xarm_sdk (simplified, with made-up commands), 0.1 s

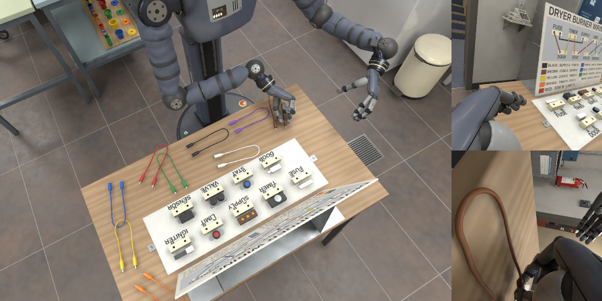R 429 67 23, 73 -37 -57, 45 89 0, 1, tips 15 35 124, 16 57 126, 6 44 70, -10 40 62, -21 40 56. L 539 236 140, -15 -79 -59, -96 25 -9, 96, tips 15 12 123, 21 -106 124, 4 -106 125, -13 -107 122, -28 -104 102. Camera 941 -442 1131, -42 20 -89, 51 86 -4
right.set_servo_cartesian([429.3, 66.6, 22.6, 180.0, 55.0, 153.2])
right.set_gripper_position(6)
right.move_thumb(15.3, 35.0, 124.2)
right.move_index(16.2, 57.3, 125.9)
right.move_middle(6.4, 44.0, 69.9)
right.move_ring(-9.7, 40.2, 62.0)
right.move_little(-20.8, 39.6, 55.7)
left.set_servo_cartesian([539.0, 235.7, 139.5, -171.5, -53.4, -111.5])
left.set_gripper_position(850)
left.move_thumb(15.0, 12.0, 123.1)
left.move_index(21.1, -105.7, 124.2)
left.move_middle(4.0, -106.2, 125.3)
left.move_ring(-12.5, -106.9, 121.5)
left.move_little(-28.1, -104.4, 102.2)

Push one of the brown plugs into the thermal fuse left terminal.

right.set_servo_cartesian([429.4, 66.7, 32.5, 179.9, 55.0, 153.1])
right.set_gripper_position(4)
right.move_thumb(15.2, 40.1, 123.2)
right.move_index(16.4, 51.3, 124.5)
right.move_middle(6.4, 44.0, 67.5)
right.move_ring(-9.8, 40.2, 60.7)
right.move_little(-20.6, 40.4, 54.5)
left.set_servo_cartesian([538.9, 235.9, 139.6, -171.5, -53.4, -111.5])
